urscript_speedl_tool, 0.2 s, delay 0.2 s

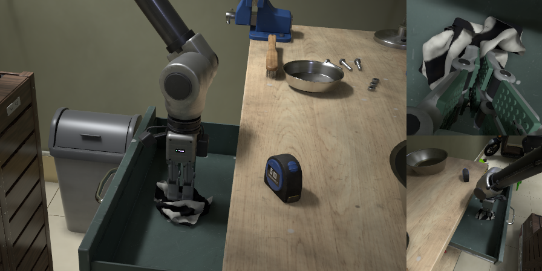R -14 614 917, -1 100 0, 11 0 99, 3. Camera 1383, 2 47 88, 100 -5 0

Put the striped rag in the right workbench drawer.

speedl(in_tool([0.000, 0.000, 0.000, -0.01, -0.03, 0.00]), a=5)
rq_move(156)
